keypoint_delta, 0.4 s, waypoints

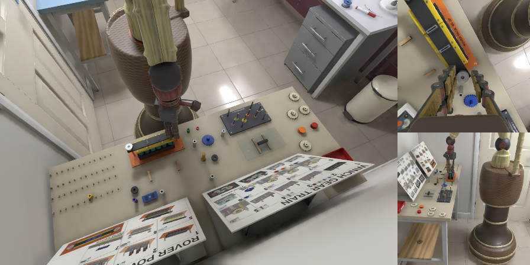R -78 673 378, -1 100 0, 11 0 99, 32. Base. Camera 774, 2 88 48, 100 -2 0

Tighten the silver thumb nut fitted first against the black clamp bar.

R500500499542500515459500488 B500500500
